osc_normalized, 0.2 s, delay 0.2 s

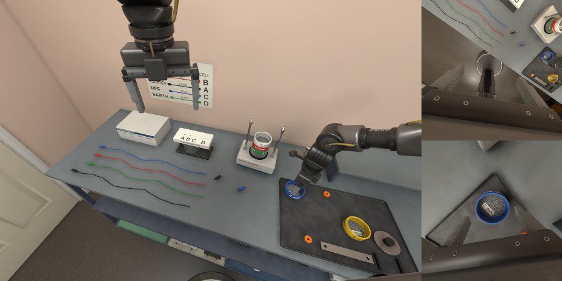R 471 -426 75, 0 0 -100, 68 -73 0, 94. L 453 60 529, 0 0 -100, 0 -100 0, 110. Base. Camera 131 -6 740, 69 -6 -72, -9 -100 0

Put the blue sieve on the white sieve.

[-0.001, -0.003, -0.039, 0.000, 0.000, 0.000, -0.70, 0.000, 0.000, 0.000, 0.000, 0.000, 0.000, -1.00, 0.000, 0.000, 0.000]
